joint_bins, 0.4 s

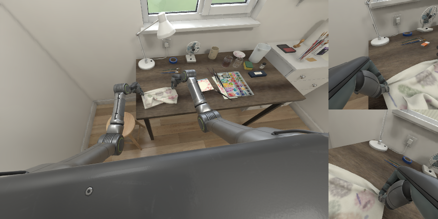R joints 33 6 71 18 -65 3, 765 -168 18, -3 21 -98, 99 13 -1, 0, tips 17 47 147, 20 60 148, 7 52 79, -12 49 70, -26 48 63. L joints 27 -2 79 13 -64 19, 731 94 18, 1 -41 -91, -100 -7 2, 0, tips 19 -45 149, 20 -60 149, 7 -54 74, -12 -51 67, -26 -49 61. Torso joints 765. Camera 123 -9 728, 51 -7 -86, -13 -99 0

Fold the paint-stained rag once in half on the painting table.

129 129 137 128 119 131 59 128 112 131 127 146 130 128 128 131 128 128 132 128 127 132 129 128 137 127 118 131 0 126 137 134 126 119 134 128 128 127 128 127 127 128 127 128 128
